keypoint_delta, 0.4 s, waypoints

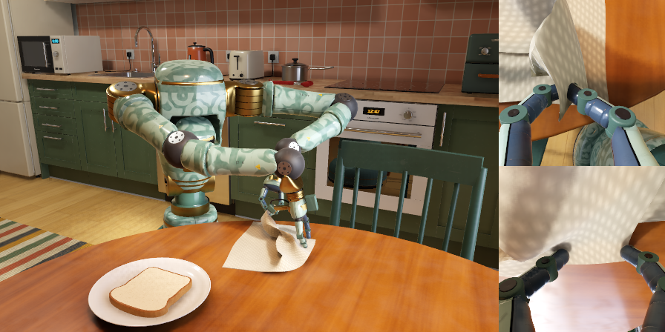R 120 407 801, 24 97 -7, 29 0 96, 34, tips 0 -14 96, 0 31 96. L 37 384 908, -35 68 -65, -92 -12 36, 0, tips 0 -7 93, 0 -12 95. Camera 417, 0 29 96, 100 0 0

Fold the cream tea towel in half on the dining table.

R499507495499500503497501495t500505501i500501501 L500500500500500500500500500t500480479i500535470
